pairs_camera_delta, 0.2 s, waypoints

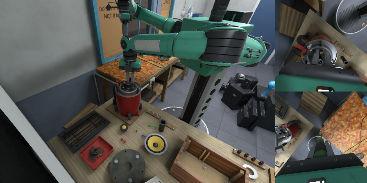R -85 -377 815, -3 79 61, -22 -60 77, 29. L -42 -63 711, -4 79 61, 98 16 -15, 15. Base. Camera 602, 4 -79 -61

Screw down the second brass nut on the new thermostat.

R: position x=+0 y=+0 z=-1 grip=-29 | L: position x=+1 y=+2 z=+2 rotation rx=+0.9 ry=-20.6 rz=-15.9 grip=-1 | base forward=+0 left=+0 turn_left=+0.0
